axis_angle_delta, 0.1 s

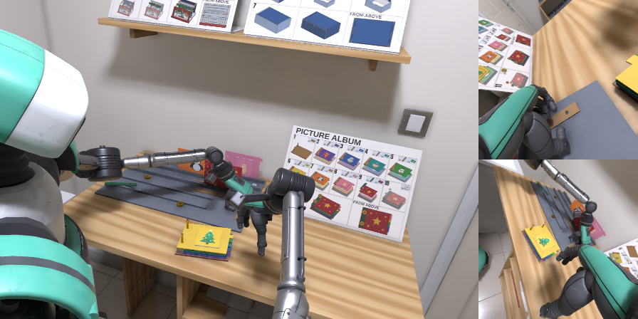R 481 19 168, -1 -2 -100, 6 100 -2, 86, tips 16 -4 124, 24 97 126, 6 97 125, -10 41 66, -21 39 60. L 606 309 2, -1 2 -100, -80 61 1, 17, tips 17 -24 106, 17 -70 107, 6 -44 74, -10 -40 65, -22 -39 59. Base. Camera 147 -502 679, 42 78 -45, 89 -44 8

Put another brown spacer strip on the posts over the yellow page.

right position: 0.0 0.0 0.0; gripper: 8.5; thumb: 0.0 0.0 0.0; index: 0.0 0.0 0.0; middle: 0.0 0.0 0.0; ring: 0.0 0.0 0.0; little: 0.1 0.0 0.0
left position: 0.0 0.0 -0.1; rotation: 0.13 0.99 -0.10 0.1; gripper: 1.3; thumb: 0.1 -0.3 0.0; index: 0.1 0.3 0.1; middle: 0.0 0.0 0.0; ring: 0.0 0.0 -0.1; little: 0.0 0.0 0.0
base: 0.0 0.0 0.0
